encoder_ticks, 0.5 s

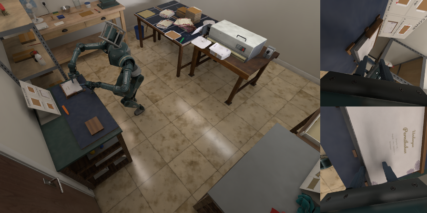R joints 98 24 -101 77 -91 77 -36, 582 -114 45, 21 0 -98, 98 -1 21, 49. L joints 65 52 -76 111 39 -17 -39, 554 74 101, 66 -71 -24, 34 0 94, 34. Torso joints 305. Base. Camera 648 1566 1358, -37 -48 -80, -79 62 0
3163,2319,896,2923,1014,2919,1641,49,2787,2644,1185,3313,2491,1854,1601,34,305,0,0,2048

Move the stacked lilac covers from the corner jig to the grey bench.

3165,2305,903,2882,1025,2930,1611,50,2788,2643,1184,3313,2493,1854,1600,34,305,0,0,2048
